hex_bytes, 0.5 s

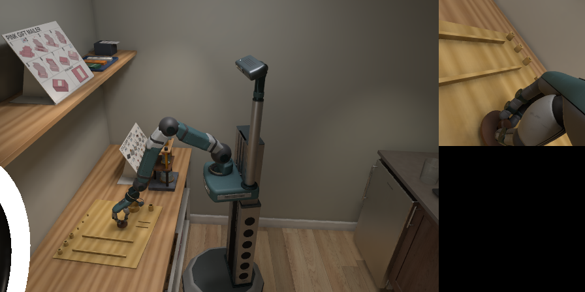R -477 1197 1360, 0 100 0, -95 0 -32, 11, tips 15 31 124, 23 57 126, 6 57 126. Base. Camera 1252, 2 47 88, 100 -4 0

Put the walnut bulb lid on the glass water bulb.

5565CE3F47FA7FB952FFF7FA81F7F97FD7F18008027F17FA800800800
